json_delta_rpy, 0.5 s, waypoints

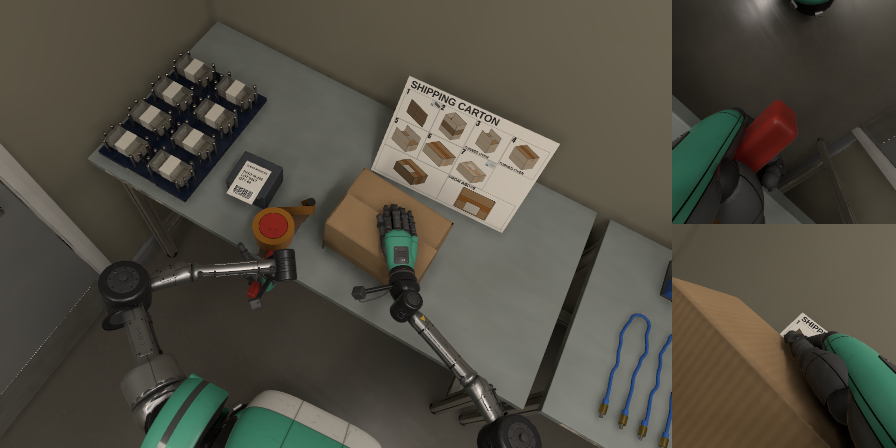R 643 46 979, 57 29 -77, 68 35 64, 1, tips 41 98 90, 22 113 121, 4 115 124, -13 110 120, -33 106 101. L 423 340 864, 5 88 -47, 4 47 88, 42, tips -23 23 107, 19 -31 80, 5 -36 68, -8 -30 66, -27 -62 112. Base. Camera 96 20 2122, 41 12 -91, 44 -90 8

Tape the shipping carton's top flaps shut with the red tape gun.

{"right": {"position": {"x": -0.8, "y": 0.5, "z": -4.5}, "rotation": {"roll": -0.3, "pitch": 0.6, "yaw": 0.1}, "grip": 0.00, "thumb": {"thumb_x": 0.8, "thumb_y": -1.2, "thumb_z": 1.5}, "index": {"index_x": -5.3, "index_y": -6.0, "index_z": 2.0}, "middle": {"middle_x": -2.2, "middle_y": -7.1, "middle_z": 2.0}, "ring": {"ring_x": 0.0, "ring_y": -0.6, "ring_z": 2.1}, "little": {"little_x": 0.0, "little_y": 0.3, "little_z": 0.4}}, "left": {"position": {"x": 23.0, "y": -30.8, "z": 51.3}, "rotation": {"roll": -11.6, "pitch": -2.4, "yaw": 12.2}, "grip": 0.38, "thumb": {"thumb_x": -0.8, "thumb_y": -2.5, "thumb_z": 1.5}, "index": {"index_x": 1.0, "index_y": -1.2, "index_z": -3.6}, "middle": {"middle_x": -0.1, "middle_y": -0.6, "middle_z": -0.8}, "ring": {"ring_x": 0.3, "ring_y": -1.6, "ring_z": -3.2}, "little": {"little_x": 0.3, "little_y": 1.8, "little_z": -0.2}}, "base": {"forward": -0.1, "left": 0.0, "turn_left": 0.0}}
